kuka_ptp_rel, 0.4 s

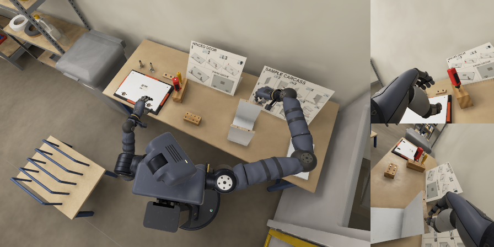R joints 114 72 -114 85 123 -58 -43, 558 -401 274, 4 3 -100, 69 72 5, 0, tips 16 38 124, 16 56 126, 7 44 68, -10 41 60, -22 40 55. L joints -5 20 16 137 38 -56 9, 497 260 241, 61 -31 -73, -78 -4 -63, 50, tips 15 -14 124, 21 -79 125, 4 -79 126, -13 -79 122, -28 -81 109. Torso joints 722. Base. Camera -47 -170 1282, 38 16 -91, 15 -98 -11

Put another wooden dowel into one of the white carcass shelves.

R: PTP_REL {A1 -0.36, A2 0.07, A3 -0.01, A4 0.06, A5 0.01, A6 0.32, A7 -0.19}
L: PTP_REL {A1 0.05, A2 -0.01, A3 -0.04, A4 -0.04, A5 -0.03, A6 -0.01, A7 0.00}
L: GRIP(50.3)
